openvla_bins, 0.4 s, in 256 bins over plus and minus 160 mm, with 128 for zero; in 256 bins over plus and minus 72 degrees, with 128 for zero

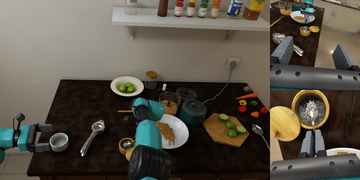R 20 243 1119, -37 78 50, -21 -60 77, 7. L -361 195 909, 97 1 26, 20 61 -77, 91. Camera 949, 6 -79 -61

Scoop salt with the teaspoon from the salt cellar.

126 125 127 132 147 117 0 128 128 128 128 128 128 247
